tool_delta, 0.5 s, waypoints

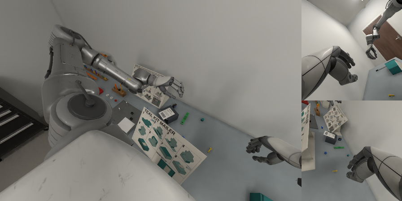R 435 475 115, 0 100 0, -4 0 100, 10, tips 16 37 134, 25 64 136, 6 63 135, -11 64 132. L 142 402 388, 70 64 -31, -59 76 25, 30, tips 15 -28 134, 25 -74 136, 6 -74 135, -11 -74 131. Base. Head 43 49. Camera 792, 0 75 66, 100 0 0

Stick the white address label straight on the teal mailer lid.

R500500500500500500501t500500500i500500499m500500499r500500500 L464637463502475480500t500499500i500500500m500501500r500501500 B500500500
